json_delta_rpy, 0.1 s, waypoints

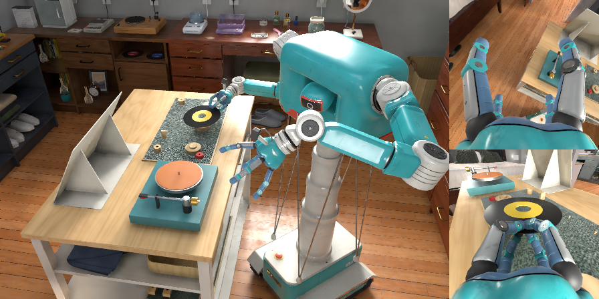R 241 -533 79, 93 34 -14, 15 -70 -70, 0, tips 0 -6 121, 7 0 122, 0 7 122, -6 0 122. L 593 259 374, 71 -35 -60, 24 -68 69, 126, tips 0 73 123, 73 0 123, 0 -73 123, -73 0 123. Base. Camera 1029 941 1026, -41 -71 -58, -86 52 -3

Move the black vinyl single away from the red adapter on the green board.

{"right": {"position": {"x": 1.3, "y": 0.4, "z": -11.9}, "rotation": {"roll": 0.0, "pitch": -0.1, "yaw": 0.0}, "thumb": {"thumb_x": 0.0, "thumb_y": 17.3, "thumb_z": -13.0}, "index": {"index_x": -31.0, "index_y": -1.0, "index_z": -28.0}, "middle": {"middle_x": 0.0, "middle_y": -27.0, "middle_z": -22.0}, "ring": {"ring_x": 29.9, "ring_y": 0.0, "ring_z": -26.0}}, "left": {"position": {"x": 0.5, "y": -0.1, "z": -0.2}}, "base": {"forward": -0.2, "left": 0.0, "turn_left": 0.0}}
